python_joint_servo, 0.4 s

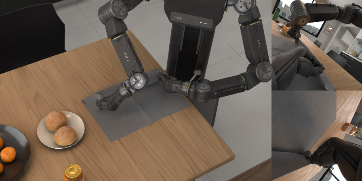R joints 103 20 -135 83 60 -80 34, 598 -280 48, -14 -89 -43, 91 6 -42, 0, tips 12 34 106, 19 44 106, 3 37 104, -10 39 102, -23 40 92. L joints 35 31 -60 99 125 -45 -9, 369 -71 52, -69 -68 -25, -66 73 -18, 0, tips 13 -34 106, 19 -45 106, 3 -41 105, -10 -38 103, -23 -40 92. Torso joints 589. Camera 1754 118 1490, -65 -14 -74, -26 97 4
right.servo_j([1.795, 0.358, -2.363, 1.440, 1.044, -1.398, 0.592])
right.gripper.move(0.000)
right.move_thumb(0.012, 0.034, 0.106)
right.move_index(0.019, 0.044, 0.106)
right.move_middle(0.003, 0.037, 0.104)
right.move_ring(-0.010, 0.039, 0.102)
right.move_little(-0.023, 0.040, 0.092)
left.servo_j([0.607, 0.537, -1.043, 1.722, 2.187, -0.784, -0.164])
left.gripper.move(0.000)
left.move_thumb(0.013, -0.034, 0.106)
left.move_index(0.019, -0.045, 0.106)
left.move_middle(0.003, -0.041, 0.105)
left.move_ring(-0.010, -0.038, 0.103)
left.move_little(-0.023, -0.040, 0.092)
torso.move(0.589)

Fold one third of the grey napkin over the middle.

right.servo_j([1.749, 0.305, -2.356, 1.356, 1.037, -1.382, 0.568])
right.move_thumb(0.014, 0.050, 0.100)
right.move_index(0.017, 0.033, 0.102)
right.move_middle(0.004, 0.036, 0.104)
left.servo_j([0.607, 0.538, -1.021, 1.676, 2.211, -0.834, -0.195])
left.move_thumb(0.014, -0.050, 0.100)
left.move_index(0.017, -0.035, 0.103)
left.move_middle(0.004, -0.036, 0.103)
left.move_ring(-0.010, -0.039, 0.102)
